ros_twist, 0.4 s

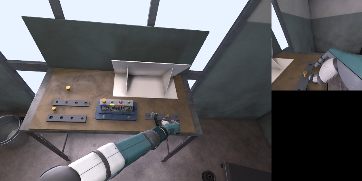R 561 -607 927, 72 -9 -69, -12 -99 0, 18, tips 15 24 125, 15 71 126, 7 43 74. Base. Camera 230 -362 1638, 59 -8 -80, -1 -100 9

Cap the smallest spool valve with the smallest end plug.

twist: {linear: {x: 0.002, y: -0.012, z: -0.012}, angular: {x: 0.00, y: -0.01, z: -0.01}}
gripper: {position: 0.018}
thumb: {thumb_x: 0.000, thumb_y: 0.000, thumb_z: 0.000}
index: {index_x: 0.000, index_y: 0.000, index_z: 0.000}
middle: {middle_x: 0.000, middle_y: 0.000, middle_z: 0.000}
cmd_vel: {linear: {x: 0.000, y: 0.000}, angular: {z: 0.000}}
